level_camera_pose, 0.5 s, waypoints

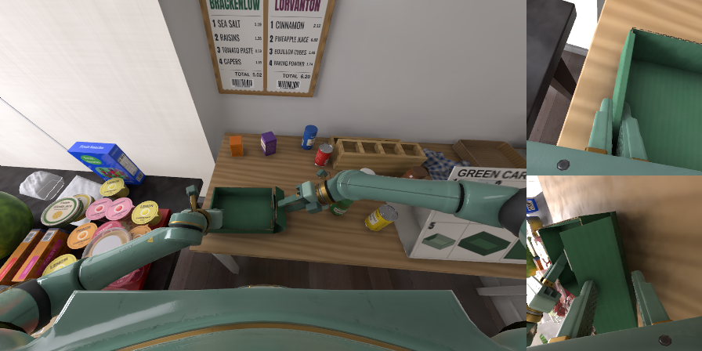R 75 528 255, -76 65 1, 65 76 -2, 39. L -175 563 251, -1 82 58, 100 2 -2, 6. Base. Head 0 54. Camera 589, 0 81 58, 100 0 0
R519632314424565501565576498039 L456641313499582558600502498006 B500500500 E500500

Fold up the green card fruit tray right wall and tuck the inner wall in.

R514632314424565501565576498039 L456642313500582557600502498005
